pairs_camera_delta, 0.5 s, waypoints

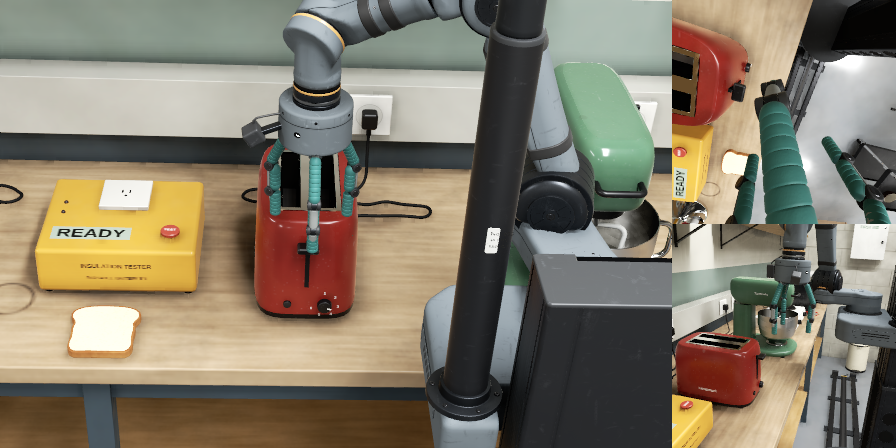R -35 -3 1600, -5 82 57, 88 30 -36, 104. Camera 2031, 5 -82 -57

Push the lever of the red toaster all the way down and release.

grip=+24
